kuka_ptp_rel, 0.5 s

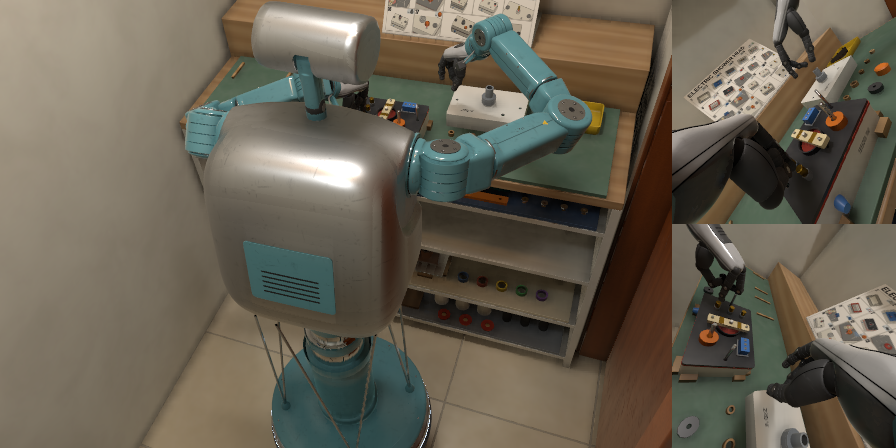R joints 85 44 -66 94 81 -67 -1, 578 -165 967, 0 0 -100, 67 74 0, 22, tips 23 42 124, 21 97 125, 4 61 125. L joints 58 35 -59 126 24 -76 46, 508 66 912, 26 -8 -96, -85 45 -27, 0, tips 21 -44 80, 18 -45 123, 7 -43 75. Torso joints 250. Base. Camera -765 -413 1984, 60 29 -74, 32 -94 -10

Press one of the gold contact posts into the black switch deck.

R: PTP_REL {A1 -0.02, A2 -0.05, A3 0.00, A4 -0.16, A5 0.04, A6 0.02, A7 -0.12}
R: GRIP(21.4)
L: PTP_REL {A1 -1.09, A2 0.18, A3 -0.59, A4 1.49, A5 -1.18, A6 -1.09, A7 0.60}
L: SET_index({index_x 0.2, index_y -0.4, index_z 0.8})
